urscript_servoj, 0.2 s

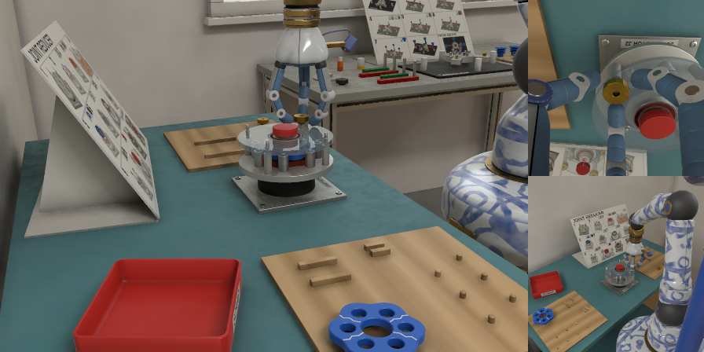R joints 51 12 22 115 -6 54 -87, 393 -197 113, 1 0 -100, 48 88 0, 33, tips 0 -25 147, 21 12 146, -21 13 146. Torso joints 461. Base. Camera 758 666 361, -30 -88 -36, -94 33 -3
servoj([0.8873, 0.2117, 0.3926, 2.0007, -0.0980, 0.9403, -1.5150])
rq_move(195)
set_thumb([0.000, -0.025, 0.147])
set_index([0.021, 0.012, 0.146])
set_middle([-0.021, 0.013, 0.146])
set_torso([0.461])
set_base([0.000, 0.000, 0.0000])

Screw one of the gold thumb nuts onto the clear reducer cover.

servoj([0.9449, 0.2164, 0.4571, 2.0030, -0.1127, 0.9375, -2.0304])
set_index([0.021, 0.012, 0.147])
